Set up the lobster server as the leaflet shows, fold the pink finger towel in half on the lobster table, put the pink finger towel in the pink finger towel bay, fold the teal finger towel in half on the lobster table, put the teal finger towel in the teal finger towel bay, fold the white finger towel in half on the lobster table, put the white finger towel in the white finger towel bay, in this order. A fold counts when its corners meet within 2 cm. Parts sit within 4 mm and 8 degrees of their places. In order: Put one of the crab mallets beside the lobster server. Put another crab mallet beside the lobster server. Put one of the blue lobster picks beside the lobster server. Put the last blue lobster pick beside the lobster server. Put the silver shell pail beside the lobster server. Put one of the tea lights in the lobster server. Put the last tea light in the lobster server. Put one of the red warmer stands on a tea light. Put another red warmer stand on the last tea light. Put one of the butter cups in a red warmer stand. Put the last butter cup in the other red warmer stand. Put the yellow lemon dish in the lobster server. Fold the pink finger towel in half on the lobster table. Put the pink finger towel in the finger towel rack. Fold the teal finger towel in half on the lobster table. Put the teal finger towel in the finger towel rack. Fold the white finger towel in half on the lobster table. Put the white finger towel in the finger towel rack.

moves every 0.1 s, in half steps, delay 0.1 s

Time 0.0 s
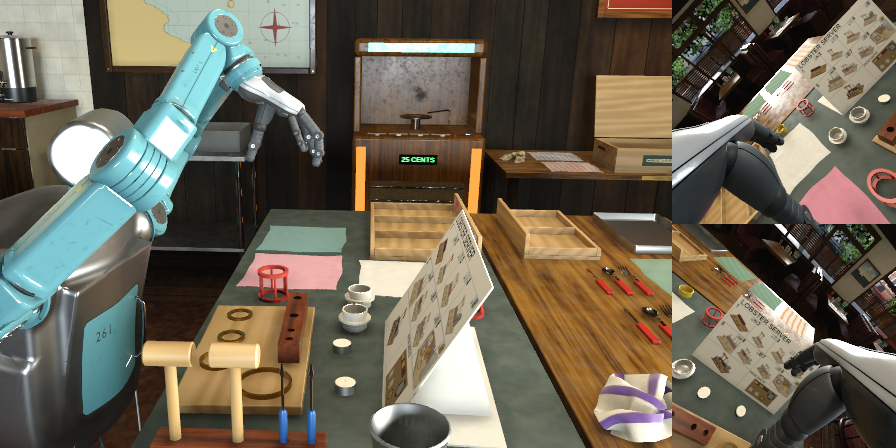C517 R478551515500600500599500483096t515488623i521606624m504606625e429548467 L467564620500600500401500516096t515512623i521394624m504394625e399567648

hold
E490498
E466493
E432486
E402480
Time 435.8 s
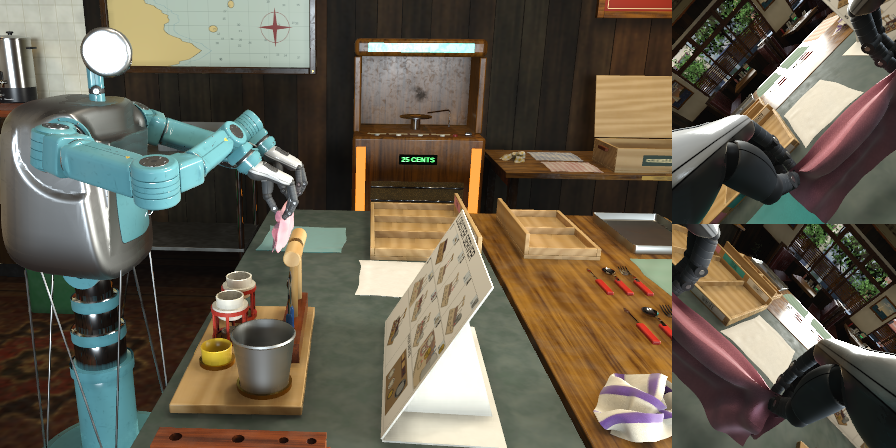C517 R467606620510599500599490500000t516539623i521555625m504553625e411571553 L470606668510599499401510510000t517460622i521445624m505445624e418588735

hold
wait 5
E502500
E518498
E546495
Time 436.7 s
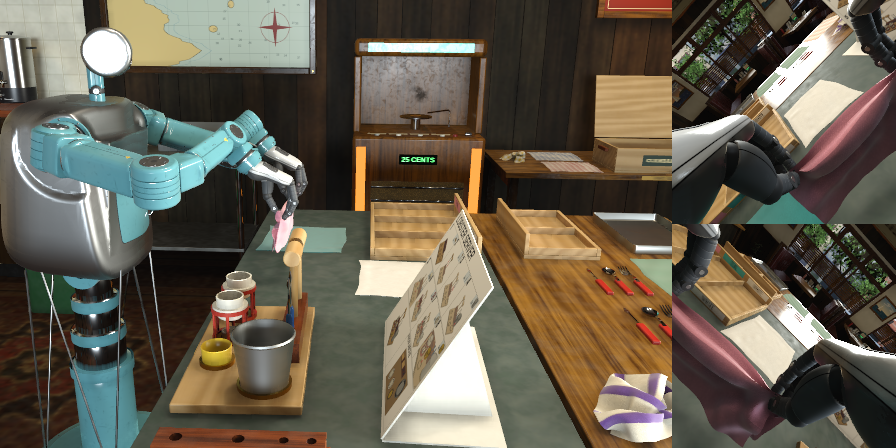C517 R467606620510599500599490500000t516539623i521555625m504553625e411571553 L470606668510599499401510510000t517460622i521445624m505445624e418588735

E580492
E609489
E625488
E626488
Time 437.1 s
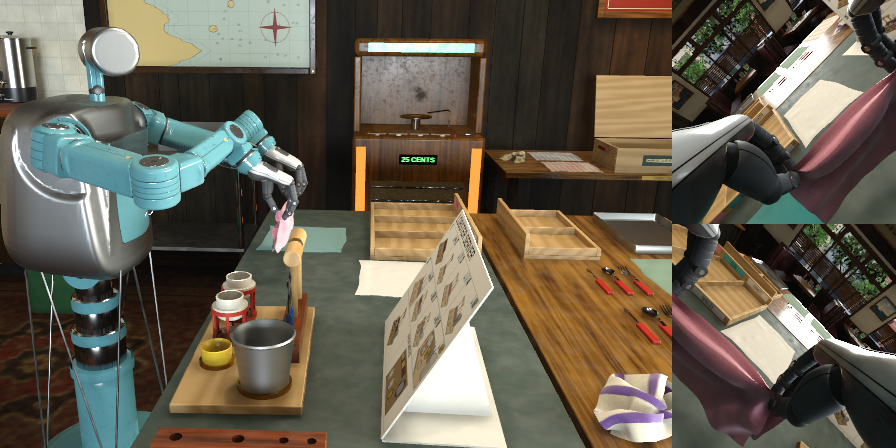C517 R467606620510599500599490500000t516539623i521555625m504553625e411571553 L470606668510599499401510510000t517460622i521445624m505445624e418588735

E611489
E583492
hold
hold
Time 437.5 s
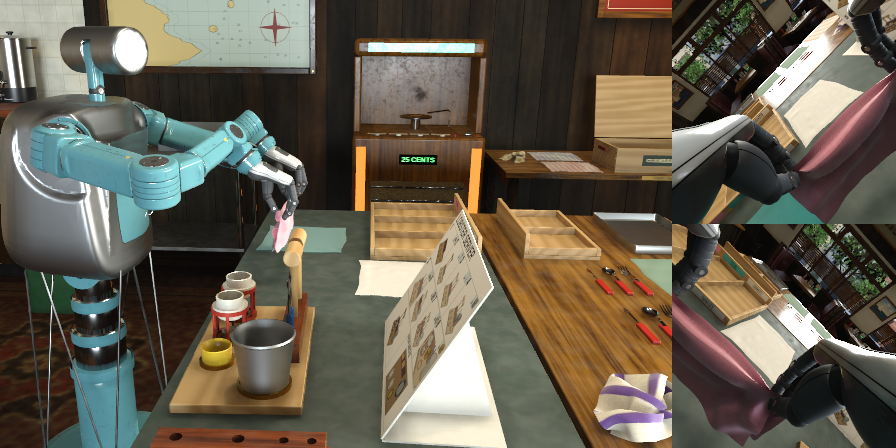C517 R467606620510599500599490500000t516539623i521555625m504553625e411571553 L470606668510599499401510510000t517460622i521445624m505445624e418588735

hold
hold
hold
hold
hold
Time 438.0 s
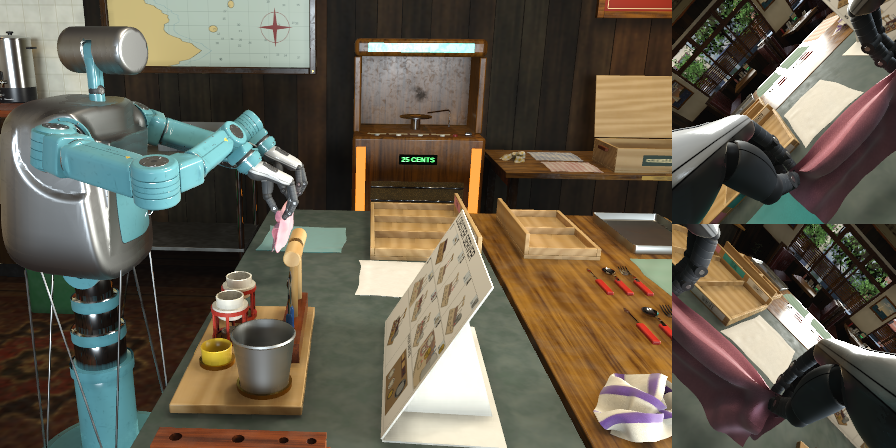C517 R467606620510599500599490500000t516539623i521555625m504553625e411571553 L470606668510599499401510510000t517460622i521445624m505445624e418588735

E497500
E480501
E453503
E420506
E390508
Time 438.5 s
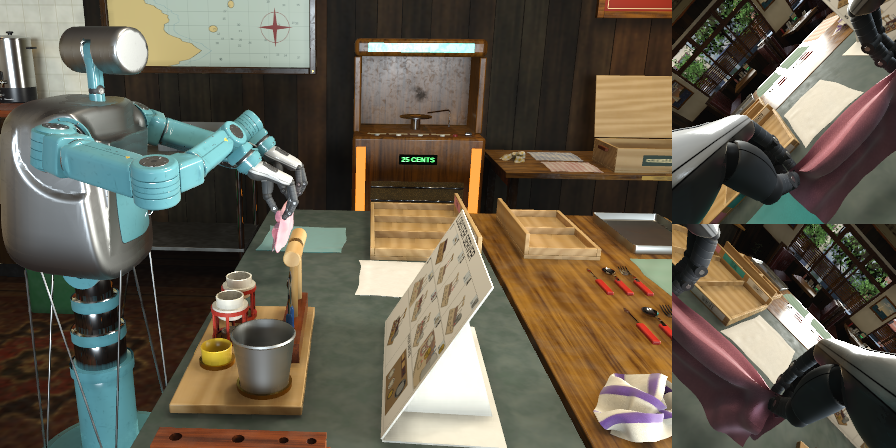C517 R467606620510599500599490500000t516539623i521555625m504553625e411571553 L470606668510599499401510510000t517460622i521445624m505445624e418588735

E367509
E355510
E355510
E366510
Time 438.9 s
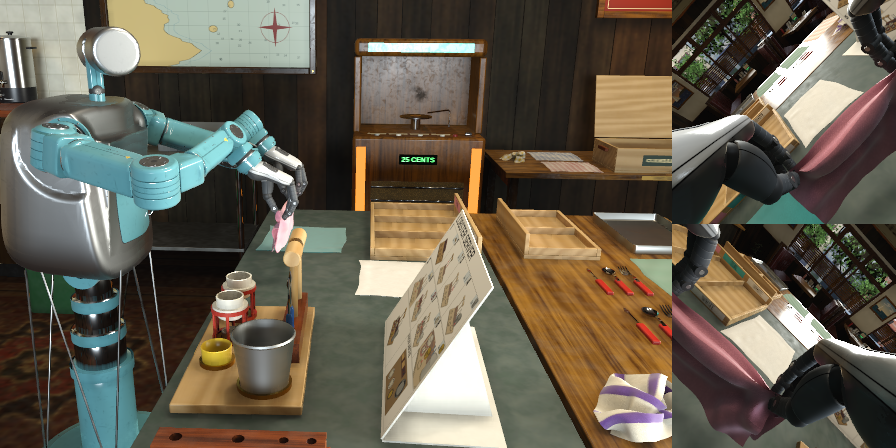C517 R467606620510599500599490500000t516539623i521555625m504553625e411571553 L470606668510599499401510510000t517460622i521445624m505445624e418588735

E388508
E419506
E453503
hold
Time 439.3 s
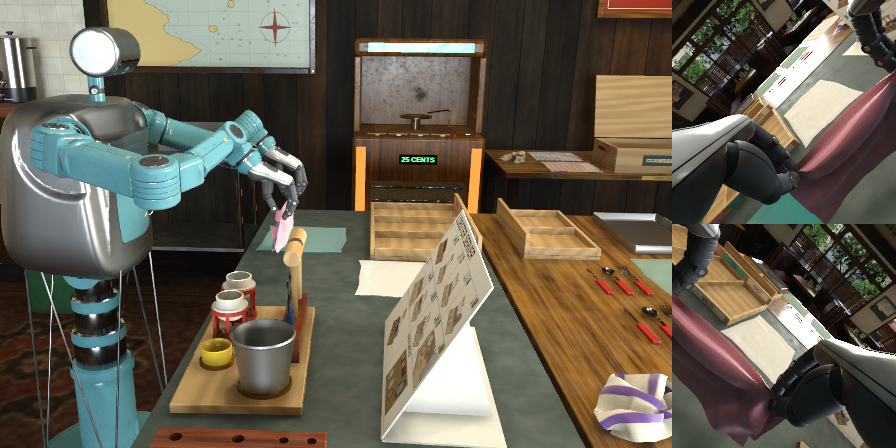C517 R467606620510599500599490500000t516539623i521555625m504553625e411571553 L470606668510599499401510510000t517460622i521445624m505445624e418588735

hold
hold
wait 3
B500501500
B500506500
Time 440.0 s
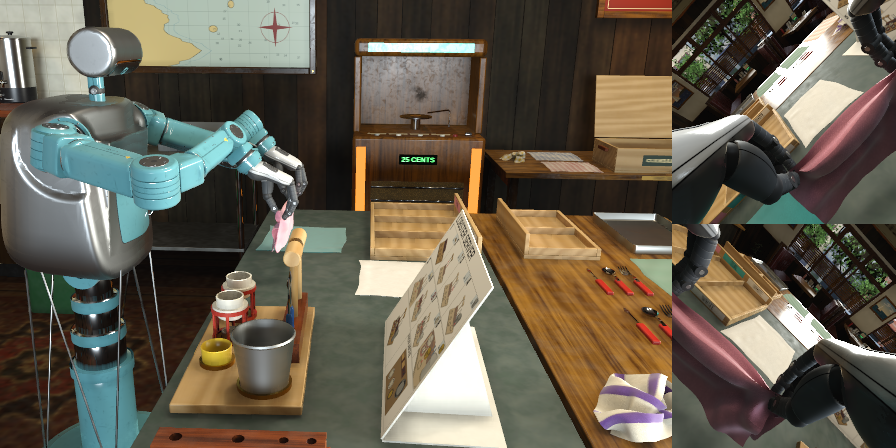C517 R467606620510599500599490500000t516539623i521555625m504553625e411571553 L470606668510599499401510510000t517460622i521445624m505445624e418588735

B500514500
B500523500
R498500504500500500500 B500533500
B500541500
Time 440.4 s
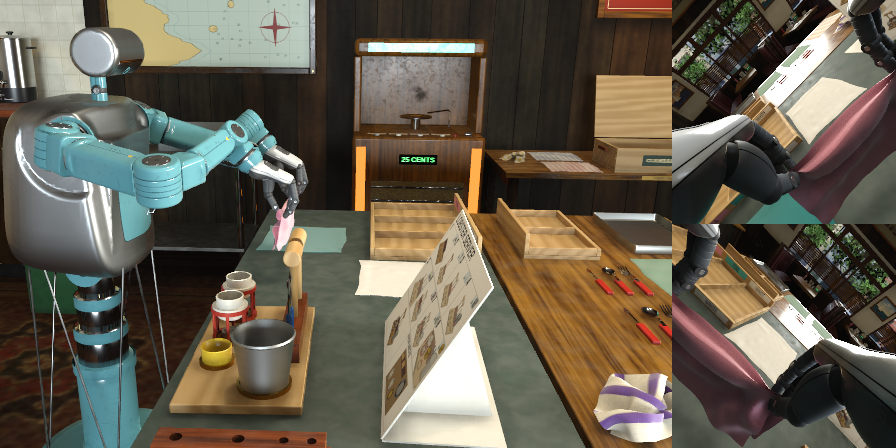C517 R467606628510599500599490500000t516539623i521555625m504553625e412571562 L471606675510599500401510510000t517460622i521445624m505445624e419588745

B500548500
B500554500
B500559500
B500563500
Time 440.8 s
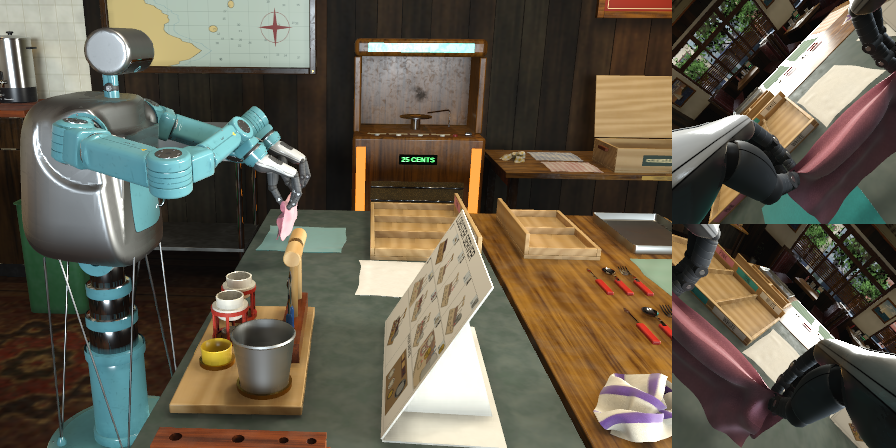C517 R468606650510599500599490500000t516539623i521555625m504553625e413571586 L472606698510599500401510510000t517460622i521445624m505445624e420588769

B500565501
B500566501
B500566500
B500565500
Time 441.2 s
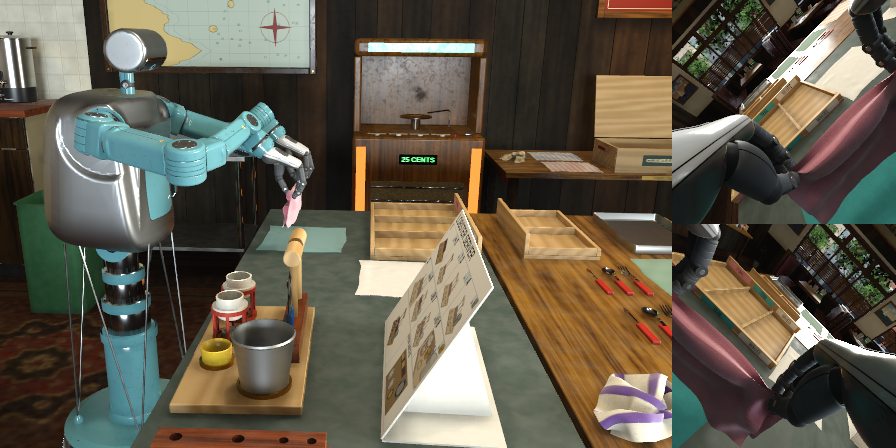C517 R470606680510599500599490500000t516539623i521555625m504553625e414571616 L473606728510599499401510510000t517460622i521445624m505445624e422588799

B500562500
B500557500
B500552500
B500546500
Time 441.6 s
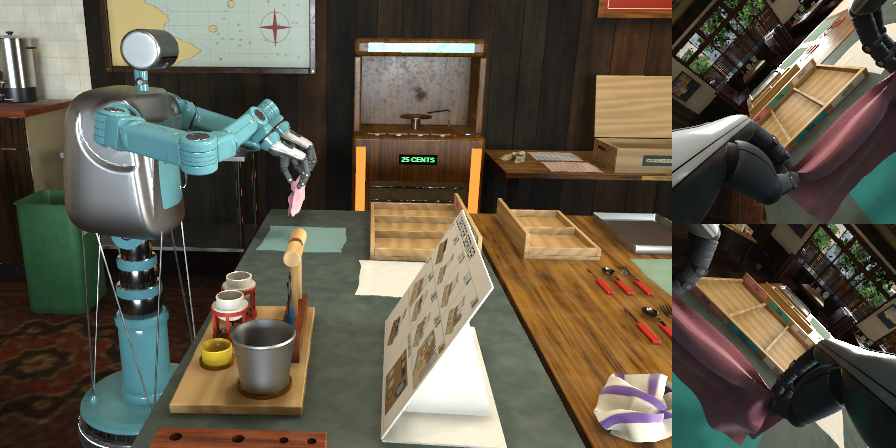C517 R471606708510599500599490500000t516539623i521555625m504553625e416571642 L475606755510599499401510510000t517460622i521445624m505445624e423588825

B500539500
B500531500
B500522500
B500512500
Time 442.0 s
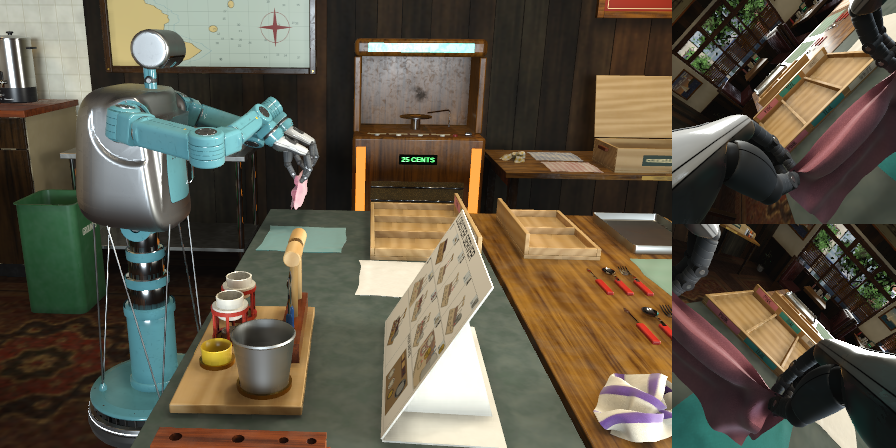C517 R472606724510599500599490500000t516539623i521555625m504553625e416571657 L475606772510599499401510510000t517460622i521445624m505445624e424588839

B500504500
B500503498
B500507493
B500513489
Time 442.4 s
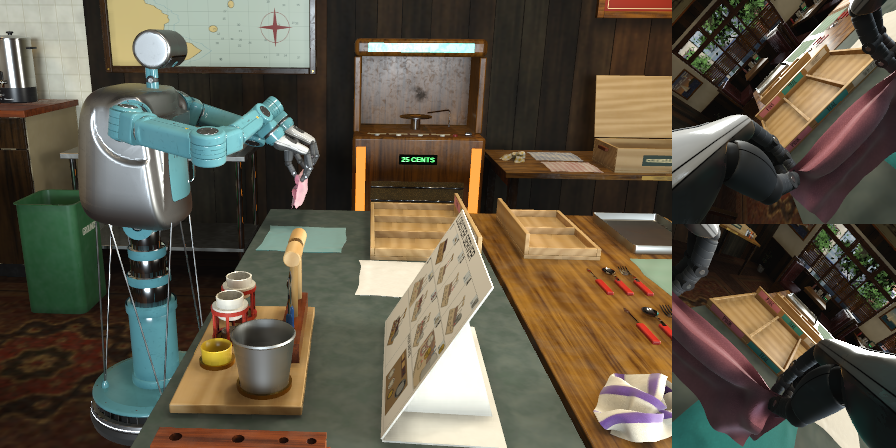C517 R472606725510599500599490499000t516539623i521555625m504553625e416571658 L476606773510599500401510511000t517460622i521445624m505445624e424588841

B500518485
B500522481
B501526477
B501530474
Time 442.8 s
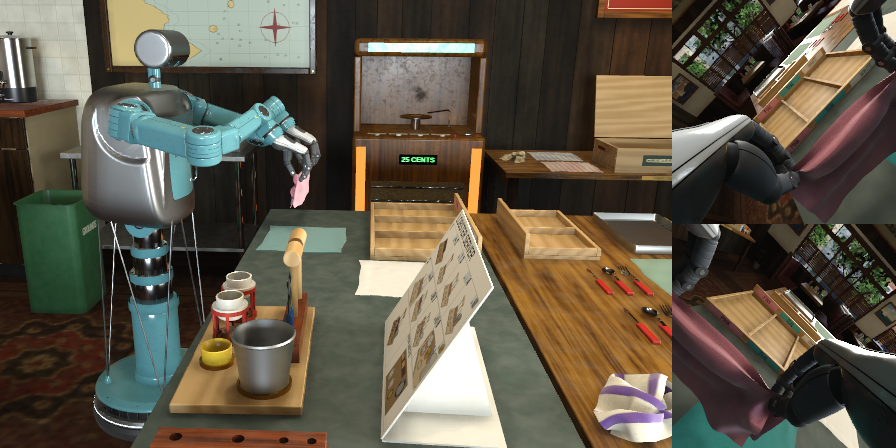C517 R471606727510599500599490494000t516539623i521555625m504553625e411571663 L477606774510599499402510516000t517460622i521445624m505445624e430588845

R502500502 B501535470
B501539466
B501542462
B502546459
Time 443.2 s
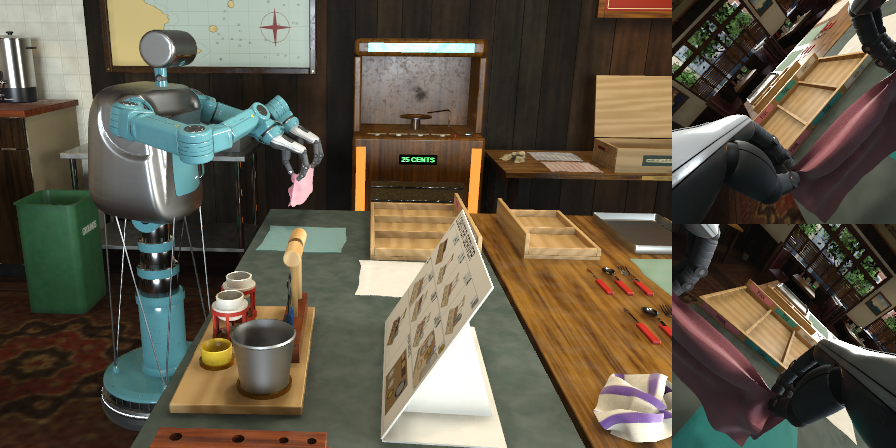C517 R469606731510599498598490484000t516539623i521555625m504553625e402571673 L480606777510599498404510526000t517460622i521445624m505445624e441588852

B502550457
B502553454
B502556451
B503558448
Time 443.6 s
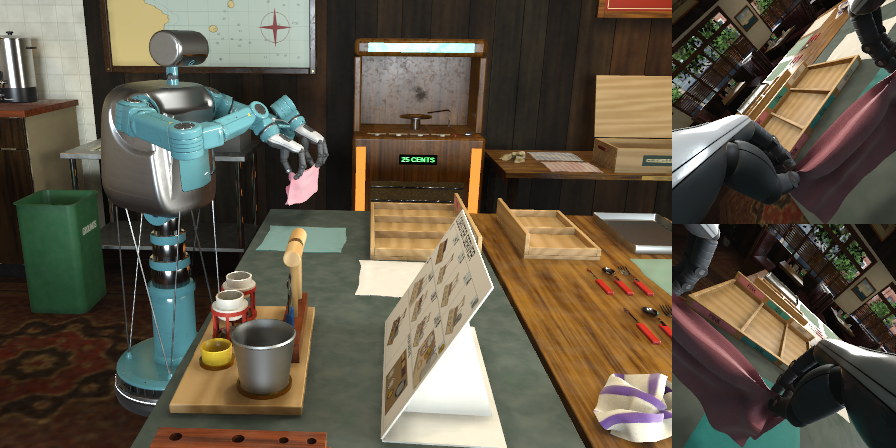C517 R467606736510599497595490471000t516539623i521555625m504553625e393571689 L484606780510599497408510539000t517460622i521445624m505445624e456588860

B504561446
B504564444
B503566442
B503567440
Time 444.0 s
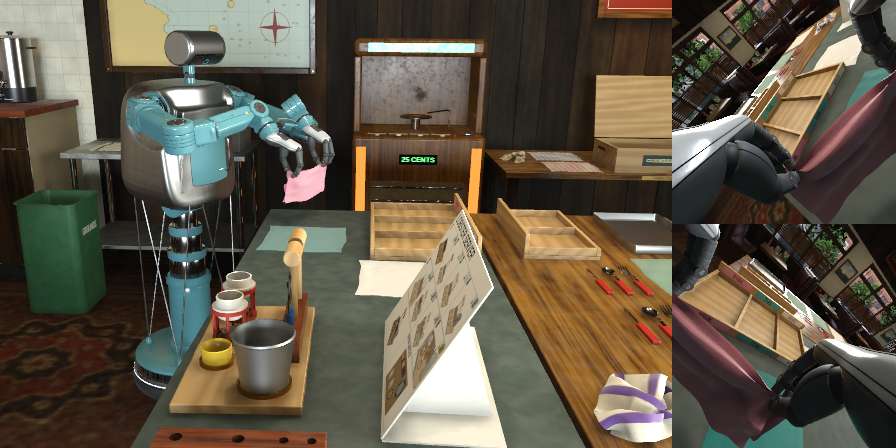C517 R466606742509599495589490455000t516539623i521555625m504553625e384571709 L490606782509599495416510554000t517460622i521445624m505445624e477588867

B504569438
B504570437
B504571437
B504572437
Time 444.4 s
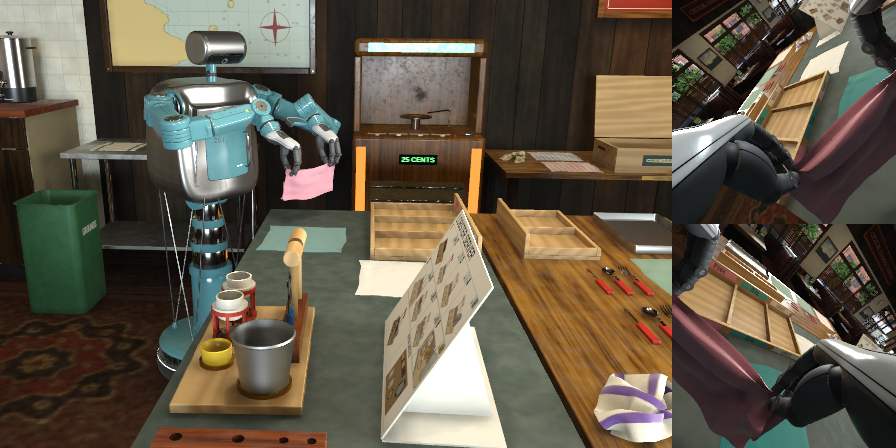C517 R465606748508599494578490438000t516539623i521554625m504553625e378571732 L496606784508599493428510569000t517460622i521445624m505445624e500588869

B505573436
B505573436
B504572436
Ri499491497 B504571437
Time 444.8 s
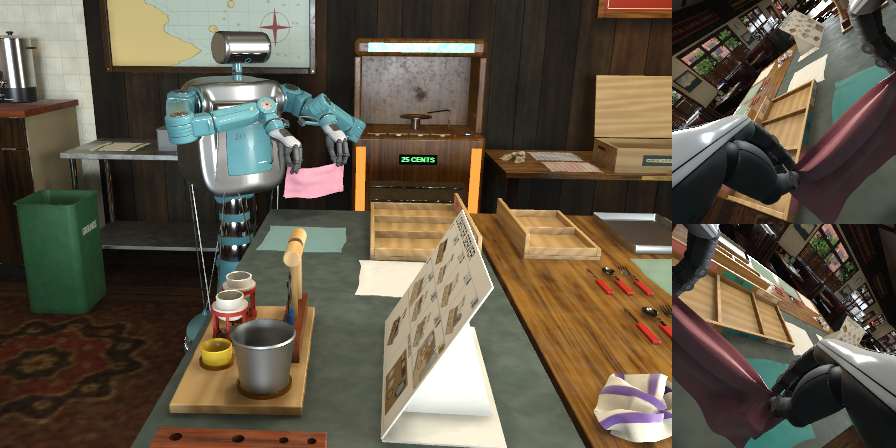C517 R466606756507599492564490424000t516539623i521554625m504553625e378571757 L504606784506599492444510582000t517460622i521445624m505445624e525588867

B504571437
B504570438
Ri499490496m500495498 B504568440
B504567441
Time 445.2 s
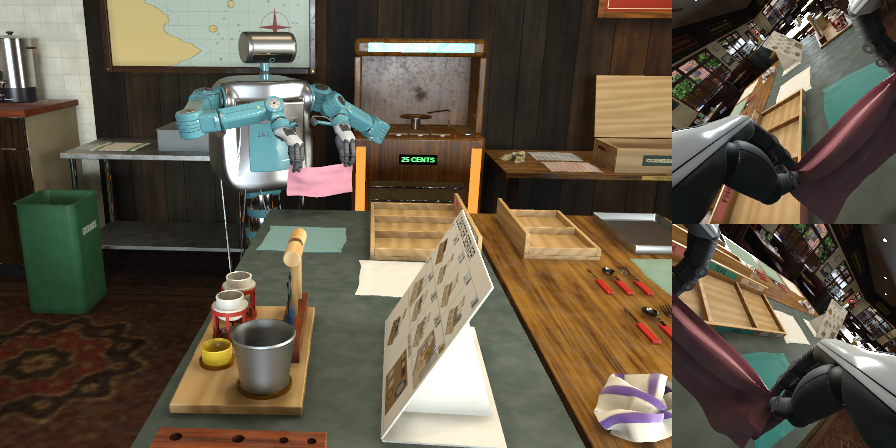C517 R468606763505599491548490413000t516539623i521554625m504553625e382571781 L511606783504599491461510591000t517460622i521445624m505445624e547588860

B503565443
B503562445
B503560447
B503558449
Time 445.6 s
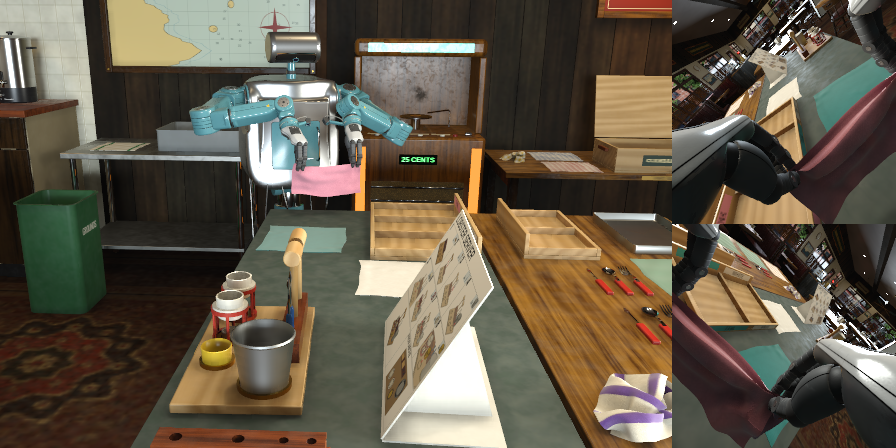C517 R471606769503599490532490406000t515539623i521554625m504553625e390571801 L517606781503599490478510597000t517460622i521445624m505445624e566588850

B502554452
B502551455
B502548458
B501544461
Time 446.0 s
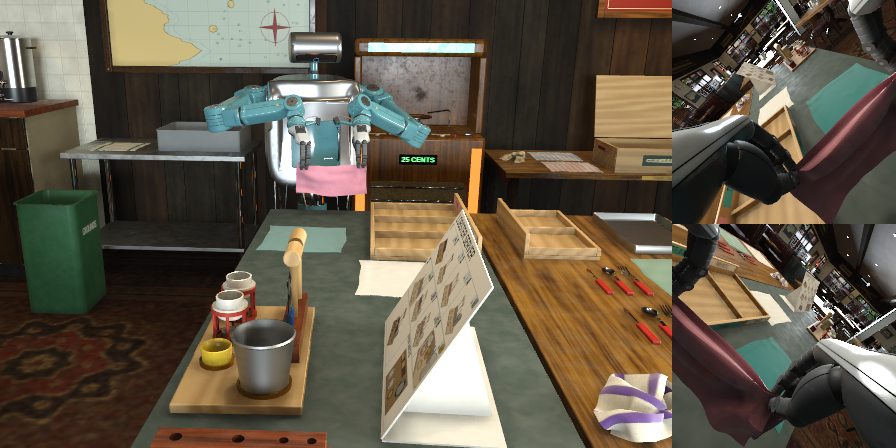C517 R475606773502599490518490402000t515539623i521554625m504553625e399571817 L522606778501599490492510599000t517460622i521445624m505445624e580588840

B501540464
B501536468
B501532471
B501528475
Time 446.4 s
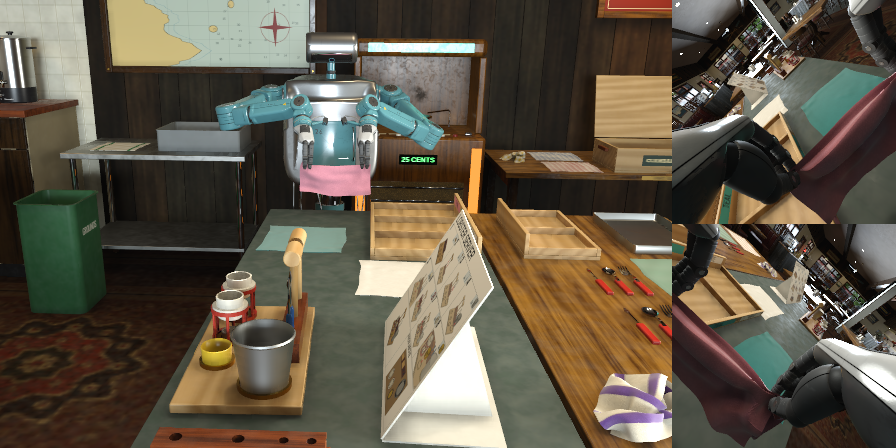C517 R478606775501599490507490401000t515539623i521554625m504553625e406571827 L525606776500599490503510599000t517460622i521445624m505445624e589588831

B501524479
B500519483
B500515487
B500510491
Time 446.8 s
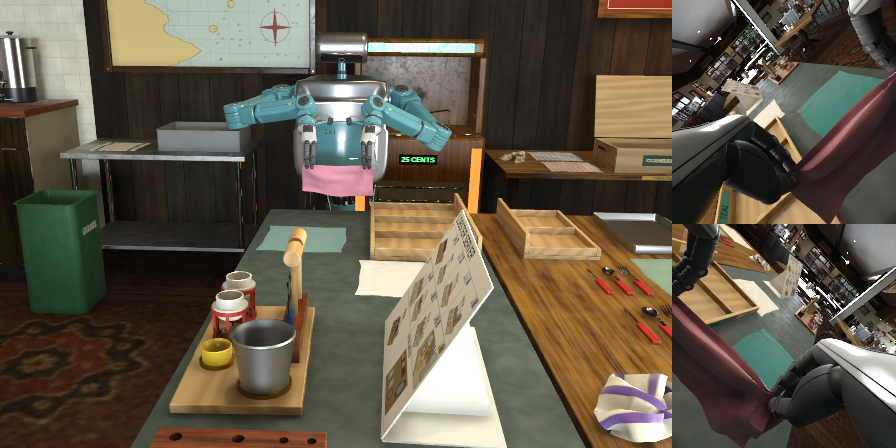C517 R479606777500599490501490401000t515539623i521554625m504553625e411571832 L527606774500599490509510599000t517460622i521445624m505445624e594588826

B500505496
B500504499
B500511500
B500522500
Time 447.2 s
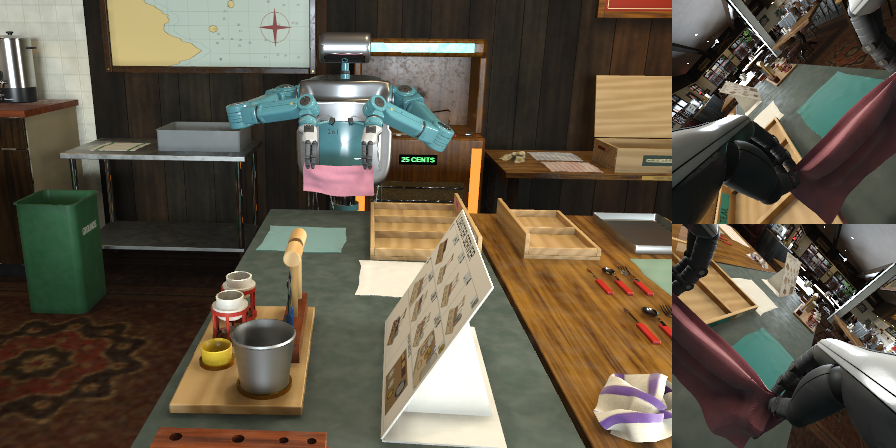C517 R480606777500599490500490401000t515539623i521554625m504553625e413571833 L527606774500599490510510599000t517460622i521445624m505445624e596588826

B500535500
B500545500
B500553500
B500559500
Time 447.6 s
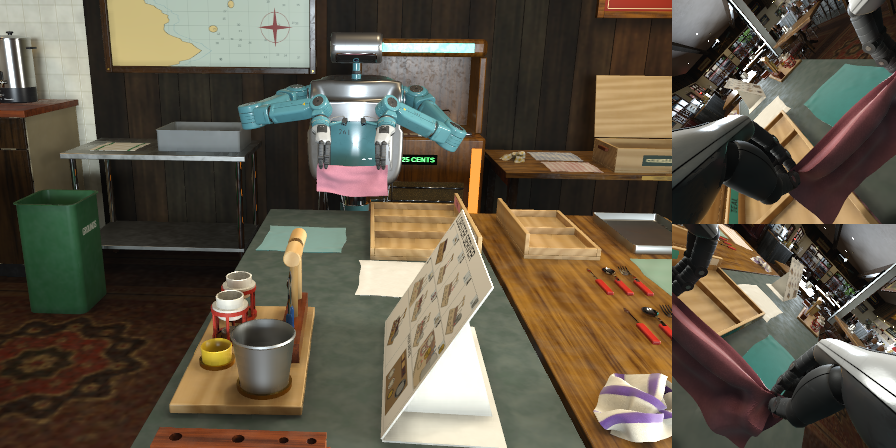C517 R497606776500599490500490401000t515539623i521554625m504553625e432571832 L544606773500599490510510599000t517460622i521445624m505445624e615588825

B500562500
B500561500
B500559500
B500554500
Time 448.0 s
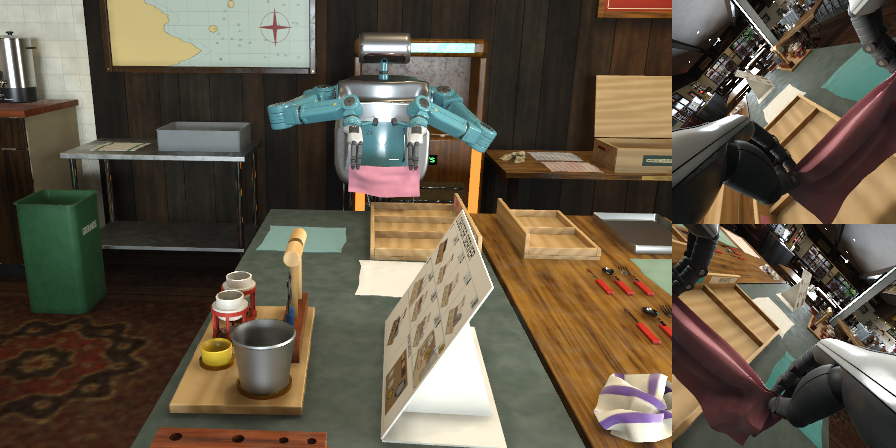C517 R525606775500599490500490401000t515539623i521554625m504553625e460571830 L572606772499599490510510599000t517460622i521445624m505445624e643588823

B500546500
B500537500
B500526500
B500514500
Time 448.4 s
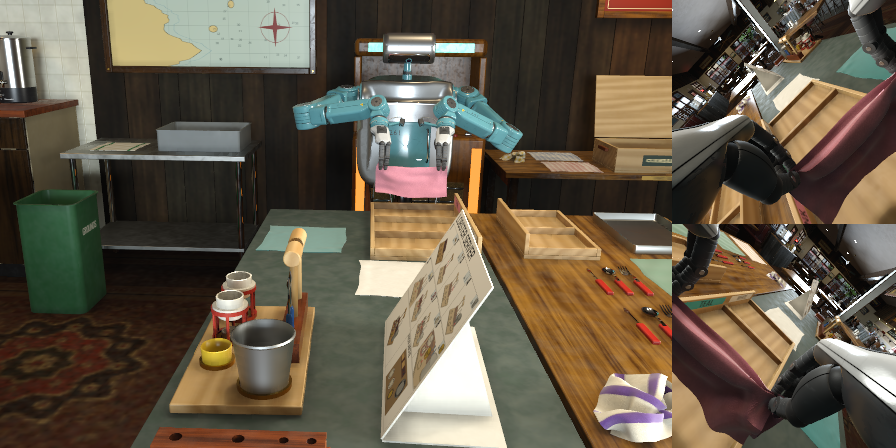C517 R545606774500599490500490401000t515539623i521554625m504553625e477571830 L592606771499599490510510599000t517460622i521445624m505445624e660588822

hold
hold
hold
hold
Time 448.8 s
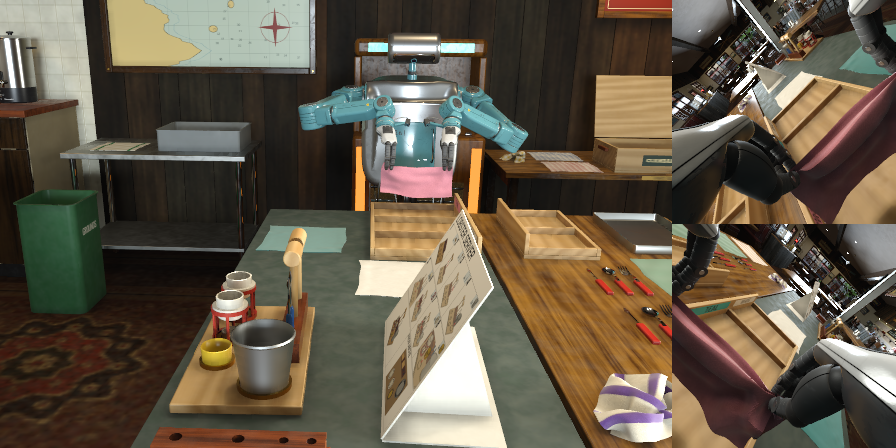C517 R546606774500599490500490401000t515539623i521554625m504553625e478571830 L593606771499599490510510599000t517460622i521445624m505445624e661588822

hold
hold
hold
hold
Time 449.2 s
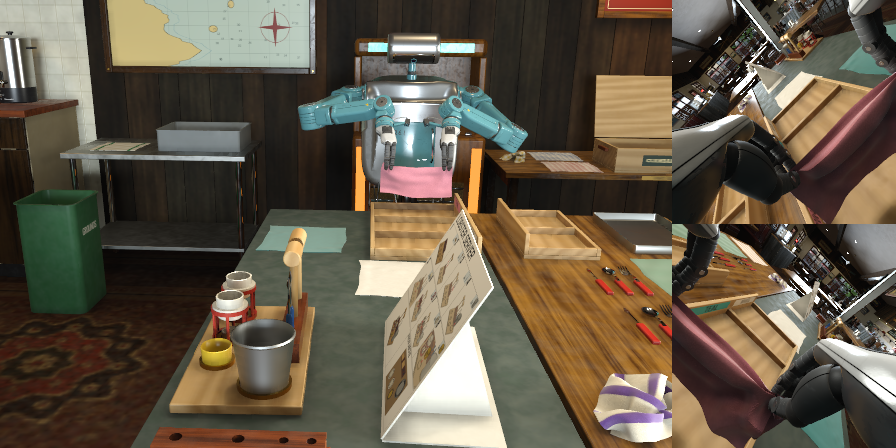C517 R546606774500599490500490401000t515539623i521554625m504553625e478571830 L594606771499599490510510599000t517460622i521445624m505445624e661588822

hold
hold
hold
hold
hold
